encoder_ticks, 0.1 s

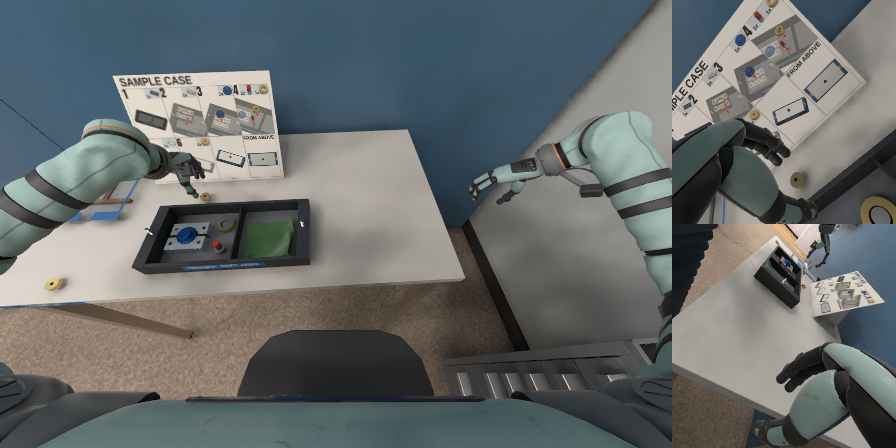R joints 29 64 -8 90 132 -105 -26, 457 -373 979, 0 1 -100, 26 97 1, 43, tips 13 12 105, 18 67 105, 3 67 105. L joints 34 71 -24 116 76 -91 79, 495 331 995, 0 1 -100, -99 -14 0, 50, tips 13 -8 105, 18 -71 105, 3 -71 105. Torso joints 281. Base. Head 0 52. Camera 112 -10 1396, 55 0 -84, 0 -100 -1
2379,2775,1962,3072,3550,851,1755,43,13,12,105,18,67,105,3,67,105,2436,2861,1769,3364,2918,1017,2945,50,13,-8,105,18,-71,105,3,-71,105,281,0,0,2048,2047,2635

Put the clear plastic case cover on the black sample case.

2381,2775,1960,3075,3549,852,1759,43,12,12,105,18,67,105,3,67,105,2432,2863,1772,3362,2918,1022,2940,50,13,-8,105,18,-71,105,3,-71,105,281,2,38,2049,2047,2635
